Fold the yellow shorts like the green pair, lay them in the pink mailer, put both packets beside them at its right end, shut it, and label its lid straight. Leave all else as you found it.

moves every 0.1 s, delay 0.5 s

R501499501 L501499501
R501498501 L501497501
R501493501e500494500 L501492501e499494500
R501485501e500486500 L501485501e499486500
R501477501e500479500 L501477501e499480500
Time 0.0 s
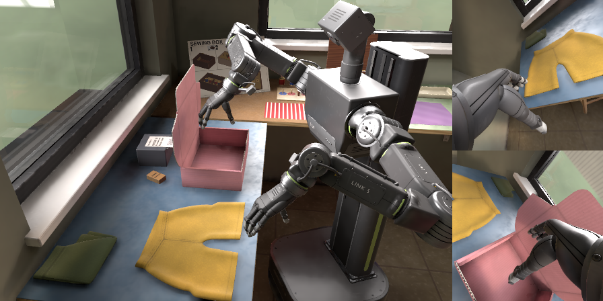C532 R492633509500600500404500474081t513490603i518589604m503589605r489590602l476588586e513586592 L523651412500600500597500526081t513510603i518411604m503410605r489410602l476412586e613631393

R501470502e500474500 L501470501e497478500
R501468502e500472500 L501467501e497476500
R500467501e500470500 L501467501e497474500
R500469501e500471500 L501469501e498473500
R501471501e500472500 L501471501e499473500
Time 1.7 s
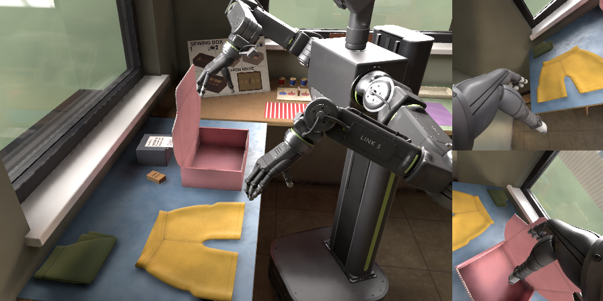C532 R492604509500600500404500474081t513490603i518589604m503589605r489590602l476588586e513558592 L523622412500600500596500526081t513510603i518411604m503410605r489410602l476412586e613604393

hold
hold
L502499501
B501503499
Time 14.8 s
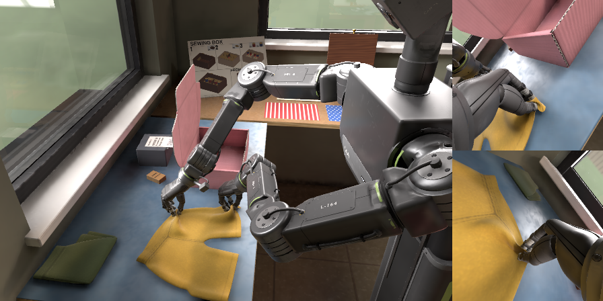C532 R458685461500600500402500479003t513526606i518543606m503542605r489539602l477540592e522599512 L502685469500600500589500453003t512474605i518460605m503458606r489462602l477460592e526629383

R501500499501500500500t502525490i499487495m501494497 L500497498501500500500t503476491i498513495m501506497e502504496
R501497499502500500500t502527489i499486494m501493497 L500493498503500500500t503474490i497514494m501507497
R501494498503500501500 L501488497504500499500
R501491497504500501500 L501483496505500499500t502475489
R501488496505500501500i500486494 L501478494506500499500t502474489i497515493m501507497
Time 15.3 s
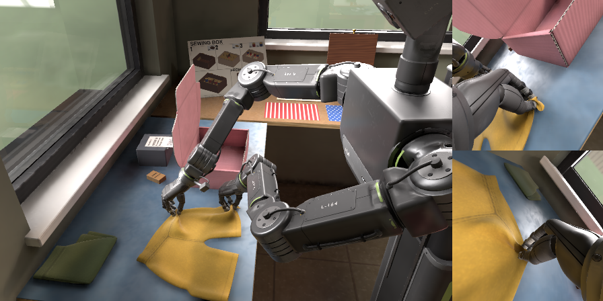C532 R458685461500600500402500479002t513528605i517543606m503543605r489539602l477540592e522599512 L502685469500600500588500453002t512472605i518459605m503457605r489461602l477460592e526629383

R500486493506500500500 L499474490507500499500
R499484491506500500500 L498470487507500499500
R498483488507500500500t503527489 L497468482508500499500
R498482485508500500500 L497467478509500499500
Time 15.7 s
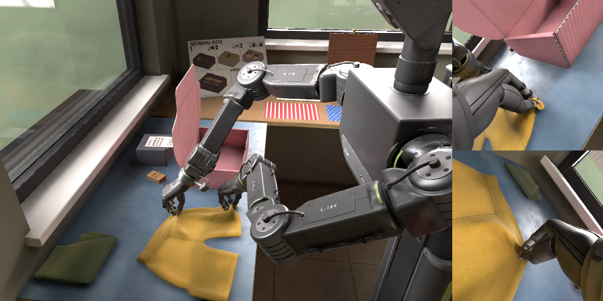C532 R458684461500600502402501479001t513529605i516543606m502542606r489539602l477540592e522598512 L502683469500600502588501453000t513471605i519459605m503458605r489461602l477460592e526630381

R498482482509499501500 L496466473510500499500
R498482481509499501500m502492496 L495467469510500499500e493493459
R497483479509500501500t503527488 L494470465510500499500
R496485478509500500500 L494474462510500498500
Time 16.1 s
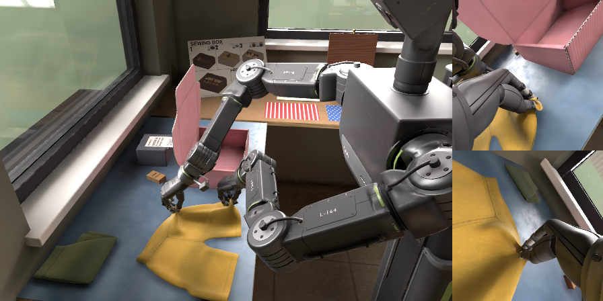C532 R458680459500600507402501479001t513529605i515543606m502542606r489538602l477540592e521596511 L501676467501600509588503453000t512471605i518459605m504458606r489461602l477460592e524629375

R496487477509500500500 L494478459510500498500
R497488475509500500500 L493480457510500498500
R497490473508499501500 L492483454509500498500e509493446
R496492472508499501500 L491486452509500499500
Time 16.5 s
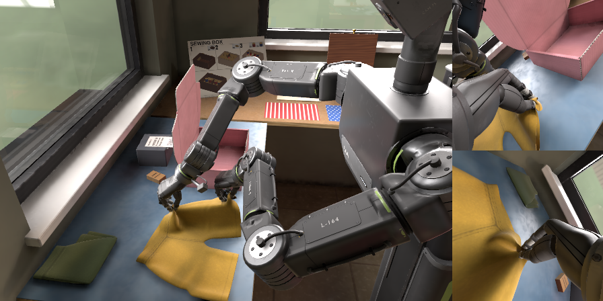C532 R457675455499599516402503479001t513530605i515543606m502543606r489538602l477540592e518593507 L500665459502598519589507454000t512471605i518459605m504458606r489461602l477460592e522628364

R495493472508499501500 L491489451510500499500
R495494471509499500500 L491493452510500499500
R496496471509500500500 L491496452510500498500
R496499471509499501500 L492500452510500498500e524489450
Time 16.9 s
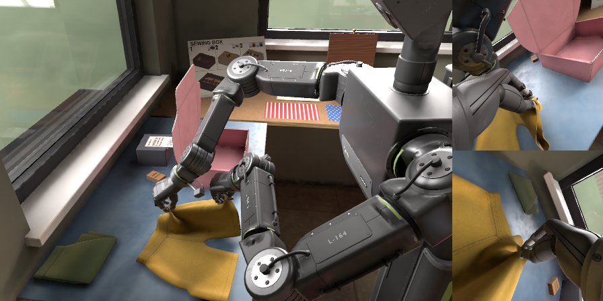C532 R456671448499597525402505479001t513530605i515543606m504543606r489538602l477540592e513590499 L497658448504595530589510455000t512471605i518459605m504458606r489461602l477460592e522627348

R497502471509499501500 L492505452510500498500
R496503471508499501500 L493509453510500499500
R496505473508499501500 L492512454509500499500
R496506474508498501500 L491514454510499498500
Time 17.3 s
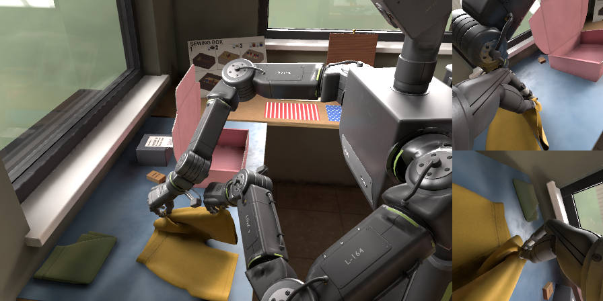C532 R454668440499594534403506479001t513530605i515543606m504543606r489538602l477540592e509589489 L494654433505592539589514456000t512471605i518459605m504458606r489461603l477460592e527625331

R497509476507497501500 L491517457510499498500
R498511477507496502500 L492520461510500497500
R498513479507495502500 L494522467509501497500
R497514482507496502500 L494522471509501498500
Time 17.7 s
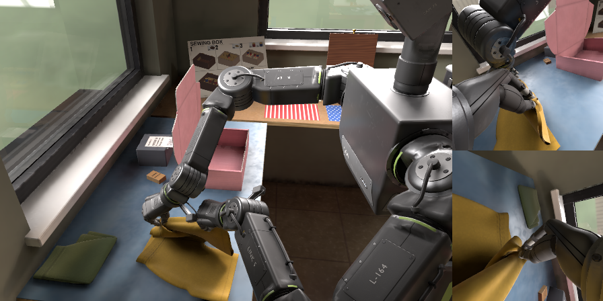C532 R452669431499590543402509480001t513530605i515543606m504543606r489538602l477540592e507591477 L492655419506587549589517458000t512471605i518459605m504458606r489460603l477460592e536622316

R498514486506495502500e506520477 L495521475508500498500
R498512489504495502500 L496520479507499497500
R500511492503494503500e505517491 L497517485506499497500
R500509494502494503500 L498515489505500497500
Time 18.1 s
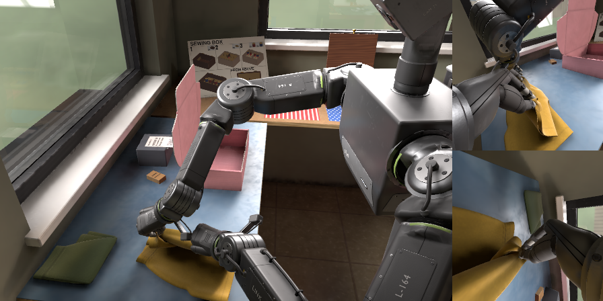C532 R451671423501586552402512481001t513530606i515543606m504543606r489538602l477540592e506594464 L489660405507581558589521460000t512471605i518459605m504458606r489460603l477460592e544619306

R500507497502494503500e504513499 L499511493504500498500
R500506499 L500508496
hold
L502502500
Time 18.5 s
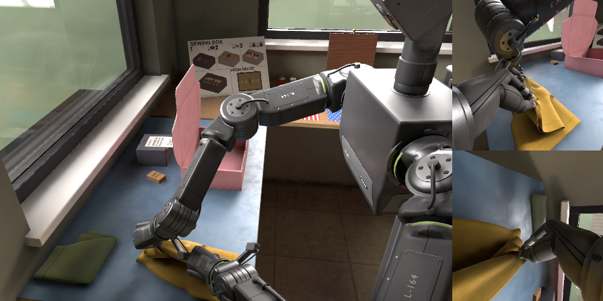C532 R450675418502581559402514484001t513530606i515543606m504543606r489538602l477540592e509601453 L488666397508576565589524462000t512471605i517459605m505458606r489460603l477460592e546615302

hold
hold
R500500502501499501500
hold
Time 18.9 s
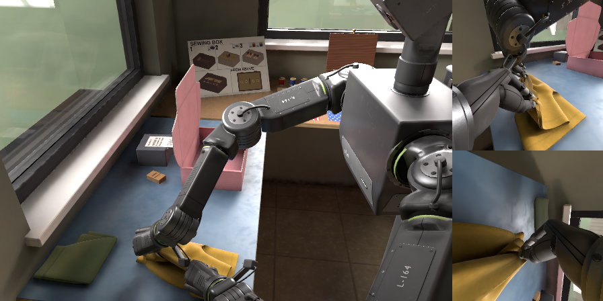C532 R450677416499579561403514481001t513530606i515543606m504543606r489538602l477540592e510604451 L486670393508572569590525464000t512471605i517459605m505457606r489461603l477460592e543609302

hold
R501499502 L503498502501500500500
R501498502501501501500e502506499 L504497503502499500500
R501497503501503501500 L505495505503497499500
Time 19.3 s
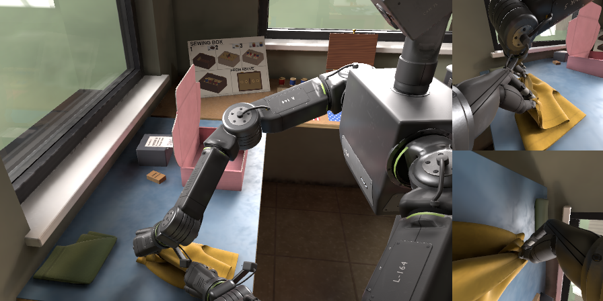C532 R450678416498579561403513479001t513530606i515543606m504543606r489538602l477540592e510605451 L486671393509571569590524464000t512471605i517459605m505457607r489461603l477460592e541608303

R501496504502504500500e503509497 L506493507504495499500
R501495505502505500500 L507490511505494499500
R502494506502506500500 L507489510506493499500
R502494508501506501500 L507489510506492499500
R502494509501506501500 L506491509506491499500
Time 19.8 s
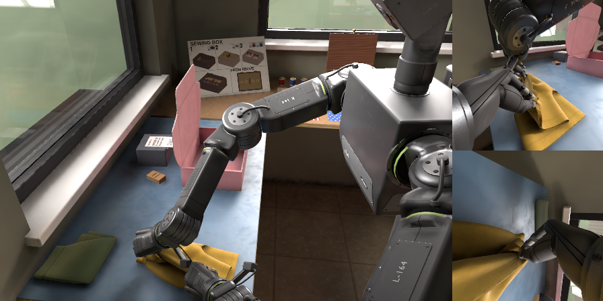C532 R449678416497579561403513479001t513530606i515543606m504543606r489538602l477540592e510605452 L487671393509571570590525464000t512471605i517459605m505457607r489461602l477460592e541608303

R502494509501506501500 L506491511506491499500
R502493510500505500500 L506491512506491499500
R503493511500505500500e497491504 L507490516507491498500
R503493513500505500500 L507490519507491498500
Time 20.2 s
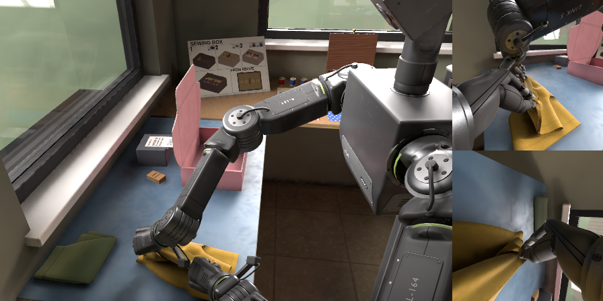C532 R450677417500578562402514484001t513530606i515543606m504543606r489538602l477540592e511607452 L488668396506567574592525470000t512471605i517459605m505457607r489461602l477460592e550619302

R504494515500505501500e495485507 L507491522506491497500
R504494516499504501500 L507492522505491497500
R504495514e495487508 L506494518504492498500
R504496511499502500500 L505495514503494498500
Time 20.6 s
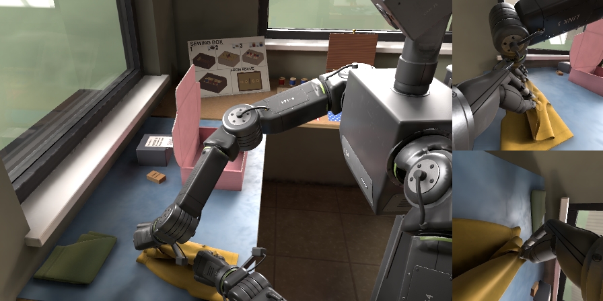C532 R450675419504578563401513490001t513530606i515543606m504543606r489538602l477540592e510606452 L489665400500562579595526480000t512471605i517459605m505457607r489461602l477460592e561632306

L504497509
R502498504
Lt503480493i499512495m499506496
Lt502486495i499509496m499505497
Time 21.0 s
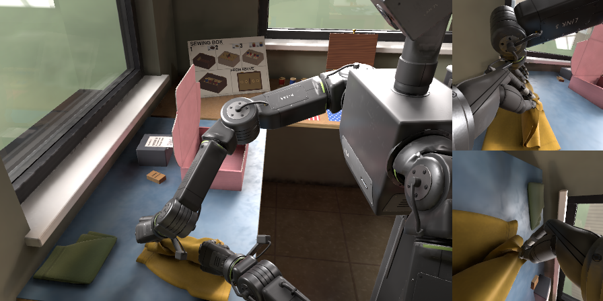C532 R451673423506578562401512495001t513530606i515543606m504543606r489538602l477540592e509602455 L491662406495556583597524490000t512471605i517459605m505457607r489461602l477460592e568644314

hold
hold
hold
hold
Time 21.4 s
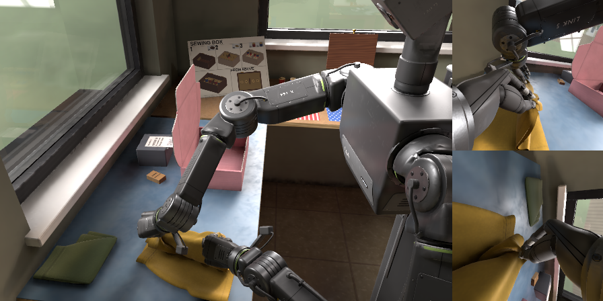C532 R452672425507579562401512496001t513530606i515543606m504543606r489538602l477540592e508600457 L492661410492554584597523495000t512471605i517459605m505457607r489461602l477460592e572649320

R501500502 L501499502t502486496
hold
hold
hold
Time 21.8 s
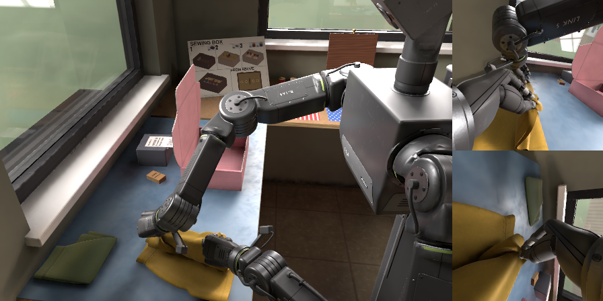C532 R452672425507578562401512496001t513530606i515543606m504543606r489538602l477540592e508599457 L492661410491554584597522495001t511471605i517458605m503457606r489461602l477460592e573649320

hold
R501498502 L502498502
R501496503499500500500e499493501 L502496504500500501500
R501493506497501501500 L502493507499501501500
R501491508495501501500e496484510 L501489510498501501500
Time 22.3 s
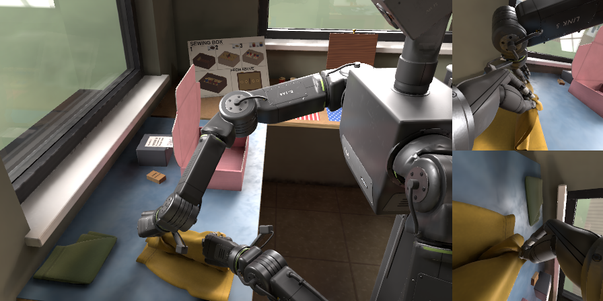C532 R452672426507578562401512496001t513530606i515543606m504543606r489538602l477540592e508599458 L492661410491554584597522495001t512471605i517458605m503457606r489461602l477460592e573649321

R502491509494500501500 L501488512497501501500
R503492510494500501500 L501488514496501501500
R503492511494499501500 L502490515496501501500
R503492511494499502500 L502492516496501501500
R502494511494499502500 L503494517496501501500
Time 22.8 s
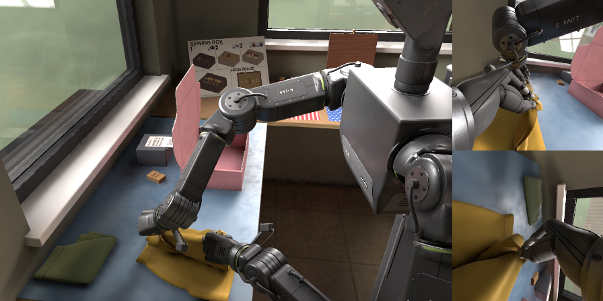C532 R452671427507579560401512497001t513530606i515543606m504543606r489538602l477540592e507598458 L492660411491554583597523495001t512471605i517458605m503457606r489461602l477460592e573649321

R502495511494499502500 L504495518496502501500
R502496511494498502500 L504496518496502501500
R503497511494498502500 L504496518496502501500
R503498509 L504497516496501501500
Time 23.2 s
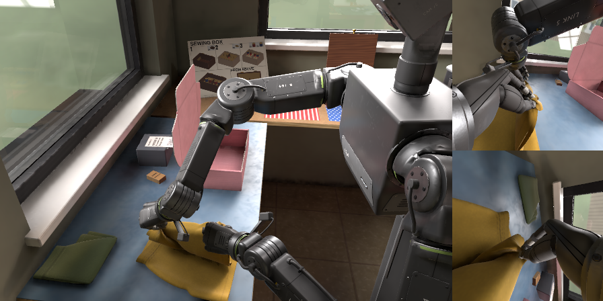C532 R452669429506583555401510495000t513530605i515543606m504543606r489538602l477540592e506593464 L492657416492557581597524493001t512471605i517458605m503457606r489462602l477460592e570651325

R503499507497499501500 L504498512
L503499507
L502500503499500500500
hold
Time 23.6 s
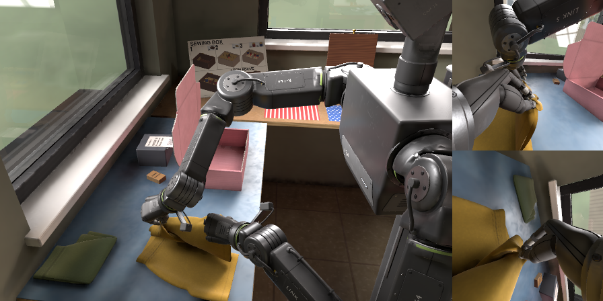C532 R453668432503587550401507493000t513530605i515543606m504543606r489538602l477540592e506591471 L493655421493561579597524490000t512471605i517458605m503457606r489462602l477460592e568653329

hold
hold
hold
L501501499501500500500
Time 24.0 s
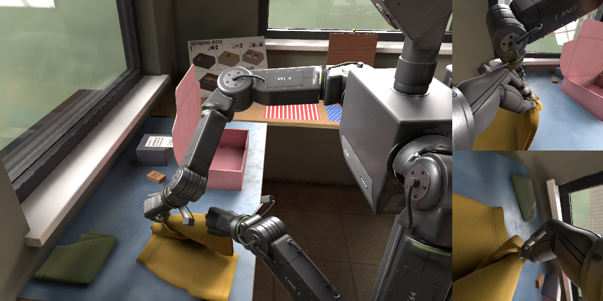C532 R453668434502588547401506492000t513530605i515543606m504543606r489538602l477540592e506590475 L494655424493563577596525489000t512471605i517458605m503457606r489462602l477460592e567654333

R501500499501500500500 L500502498
R500501497502500500500 L500505495503499499500
R500503495503500500500 L500507492504499499500
R499505494504500500500 L500510488506499498500
R499507493505501499500 L500513485508498498500
R499508491505501499500 L500515484509498497500
R499508490506501499500 L500516484509498497500
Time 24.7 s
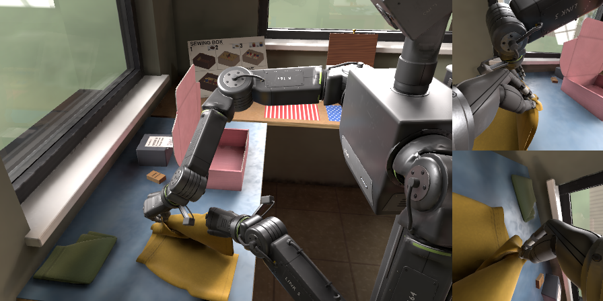C532 R453668434502588547401506492000t513530605i515543606m504543606r489538602l477540592e506590475 L494655424493563577596525489000t512471605i517458605m503457606r489462602l477460592e567654333

R498507490506500500500 L499516483509498497500
R498507490506500500500 L499516483508498497500
R499507491506501499500 L499516483508498498500
R499507490506501499500 L499515484508498498500t502485495
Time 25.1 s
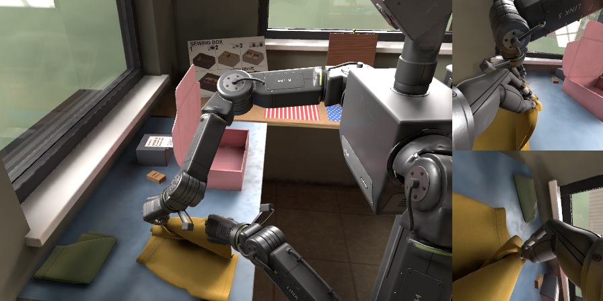C532 R453669433502586550401507492000t513530605i515543606m504543606r489538602l477540592e506591471 L494658421493559581597523491000t512471605i517458605m503457606r489462602l477460592e570654330

R499507490506501500500 L499515484508498498500t502486496
R499508490506500500500e506517478 L499515483508499498500t502484495i500511496
R499508490505500500500 L499515483508499498500t502485495i500510496
R500508490505501499500e508520479 L498515483508499498500t502483494i498511495
